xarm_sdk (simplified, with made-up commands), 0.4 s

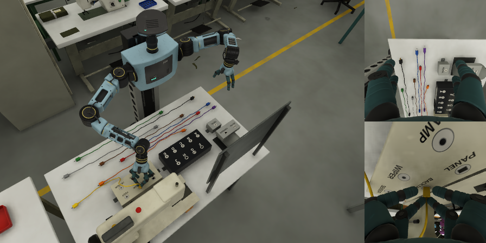R 547 -430 87, 39 -38 -84, 71 70 0, 21, tips 19 -19 109, 19 19 109, -19 11 131, -19 -6 131. L 370 310 276, 0 0 -100, 100 0 0, 112, tips 19 66 131, 19 -66 131, -19 -66 131, -19 66 131. Base. Camera 969 -557 1306, -41 38 -83, 61 79 6
right.set_servo_cartesian([546.7, -429.6, 86.9, 179.7, 33.0, 134.6])
right.set_gripper_position(163)
right.move_thumb(18.6, -18.7, 108.7)
right.move_index(18.6, 18.9, 109.3)
right.move_middle(-18.6, 10.6, 130.6)
right.move_ring(-18.6, -6.2, 131.0)
left.set_servo_cartesian([369.9, 310.2, 276.3, -179.9, 0.2, 89.9])
left.set_gripper_position(850)
left.move_thumb(18.6, 66.1, 131.0)
left.move_index(18.6, -66.1, 131.0)
left.move_middle(-18.6, -66.1, 131.0)
left.move_ring(-18.6, 66.1, 131.0)
base.move(0.0, 0.0, 0.0)

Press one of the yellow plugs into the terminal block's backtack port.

right.set_servo_cartesian([548.4, -429.9, 80.0, 179.9, 32.2, 134.8])
right.move_thumb(18.6, -18.8, 108.8)
right.move_index(18.6, 18.9, 109.4)
right.move_middle(-18.6, 8.0, 132.6)
right.move_ring(-18.6, -3.8, 132.0)
left.set_servo_cartesian([371.4, 309.8, 275.9, -179.8, 0.1, 89.9])
base.move(0.2, 0.1, 0.0)
